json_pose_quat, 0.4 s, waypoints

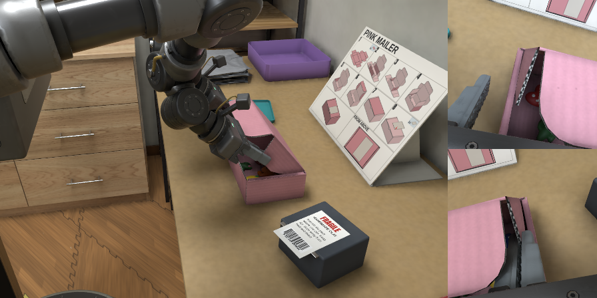R 561 -78 115, 78 -3 -63, -4 -100 -1, 2. L 567 114 114, 78 -2 -63, -1 -100 1, 70. Base. Camera 306 -772 585, 20 83 -52, 97 -24 0
{"right": {"position": [0.561, -0.078, 0.115], "rotation": [0.004, 0.902, -0.022, 0.432], "gripper": 0.002}, "left": {"position": [0.567, 0.114, 0.114], "rotation": [0.007, 0.902, -0.005, 0.432], "gripper": 0.070}, "base": [0.000, 0.000, 0.000]}

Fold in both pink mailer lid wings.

{"right": {"position": [0.561, -0.078, 0.114], "rotation": [0.005, 0.902, -0.023, 0.431], "gripper": 0.000}, "left": {"position": [0.539, 0.114, 0.136], "rotation": [0.010, 0.903, -0.003, 0.430]}}
